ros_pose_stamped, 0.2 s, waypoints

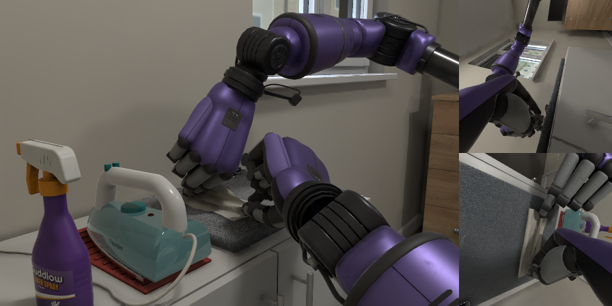R 982 -435 856, 52 -54 -66, 17 83 -53, 0, tips 26 71 218, 30 92 221, 11 78 110, -18 75 98, -39 73 89. L 853 -294 854, 50 -73 -47, 41 68 -61, 0, tips 26 -70 216, 30 -92 217, 11 -79 110, -18 -75 98, -39 -73 89. Camera 949 470 1112, -6 -98 -20, -100 7 -1
right_pose: {position: {x: 0.9815, y: -0.4351, z: 0.8557}, orientation: {x: 0.002, y: 0.912, z: -0.294, w: 0.288}}
right_gripper: {position: 0.0000}
right_thumb: {thumb_x: 0.0257, thumb_y: 0.0708, thumb_z: 0.2176}
right_index: {index_x: 0.0302, index_y: 0.0925, index_z: 0.2206}
right_middle: {middle_x: 0.0109, middle_y: 0.0785, middle_z: 0.1098}
right_ring: {ring_x: -0.0179, ring_y: 0.0747, ring_z: 0.0978}
right_little: {little_x: -0.0387, little_y: 0.0730, little_z: 0.0890}
left_pose: {position: {x: 0.8525, y: -0.2939, z: 0.8541}, orientation: {x: 0.087, y: 0.852, z: -0.394, w: 0.335}}
left_gripper: {position: 0.0000}
left_thumb: {thumb_x: 0.0262, thumb_y: -0.0699, thumb_z: 0.2160}
left_index: {index_x: 0.0298, index_y: -0.0921, index_z: 0.2169}
left_middle: {middle_x: 0.0113, middle_y: -0.0790, middle_z: 0.1095}
left_ring: {ring_x: -0.0178, ring_y: -0.0749, ring_z: 0.0979}
left_little: {little_x: -0.0385, little_y: -0.0730, little_z: 0.0893}

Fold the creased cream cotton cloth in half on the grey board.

right_pose: {position: {x: 0.9834, y: -0.4343, z: 0.8594}, orientation: {x: 0.002, y: 0.912, z: -0.294, w: 0.288}}
right_gripper: {position: 0.0001}
right_thumb: {thumb_x: 0.0277, thumb_y: 0.0798, thumb_z: 0.2136}
right_index: {index_x: 0.0302, index_y: 0.0835, index_z: 0.2166}
right_middle: {middle_x: 0.0109, middle_y: 0.0775, middle_z: 0.1198}
right_ring: {ring_x: -0.0179, ring_y: 0.0727, ring_z: 0.1048}
right_little: {little_x: -0.0377, little_y: 0.0720, little_z: 0.0920}
left_pose: {position: {x: 0.8523, y: -0.2937, z: 0.8542}, orientation: {x: 0.087, y: 0.852, z: -0.394, w: 0.335}}
left_thumb: {thumb_x: 0.0293, thumb_y: -0.0919, thumb_z: 0.2077}
left_index: {index_x: 0.0328, index_y: -0.0732, index_z: 0.2091}
left_middle: {middle_x: 0.0109, middle_y: -0.0784, middle_z: 0.1100}
left_ring: {ring_x: -0.0179, ring_y: -0.0754, ring_z: 0.0974}
left_little: {little_x: -0.0375, little_y: -0.0727, little_z: 0.0896}
